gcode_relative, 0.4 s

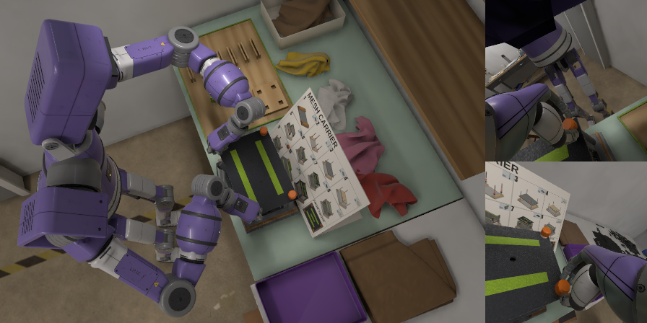R 433 -122 186, 0 0 -100, 89 -45 0, 20, tips 8 29 124, 24 64 125, 6 63 125, -10 43 56. L 363 109 187, 0 0 -100, 94 34 0, 20, tips 21 -28 124, 24 -64 125, 6 -63 124, -10 -42 57. Base. Camera 454 -413 1414, -2 35 -94, 100 -8 -5

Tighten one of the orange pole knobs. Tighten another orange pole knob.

T1 G91 G1 X-0.9 Y0.3 Z0.3 A-0.3 B0.2 C41.6 S33.6
T1 M100 (thumb) 3.5 -7.6 0.2
T1 M100 (index) -0.1 6.5 0.0
T1 M100 (middle) -0.1 6.4 -0.1
T1 M100 (ring) 0.0 -0.9 5.0
T2 G91 G1 X0.3 Y-0.1 Z0.1 A0.3 B-0.2 C41.3 S32.6
T2 M100 (thumb) -3.2 7.0 0.3
T2 M100 (index) 0.1 -5.5 0.2
T2 M100 (middle) -0.1 -6.6 0.2
T2 M100 (ring) 0.0 1.3 4.5
